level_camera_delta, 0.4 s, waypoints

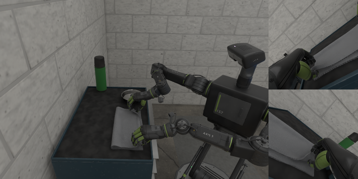R 10 635 879, -37 93 1, -93 -37 1, 29, tips 15 25 125, 21 68 125, 4 69 125, -13 69 122, -27 71 109. L 33 635 618, -52 85 1, 85 52 0, 28, tips 15 -25 124, 21 -68 126, 4 -68 125, -12 -69 122, -28 -71 109. Camera 673, 1 49 87, 100 -2 0

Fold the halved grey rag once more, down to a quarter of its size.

R499480499501498498501t500500500i500501501m500500500r500500500l500500500 L516499500500500499499t500500500i500500500m500500500r500500500l500500500
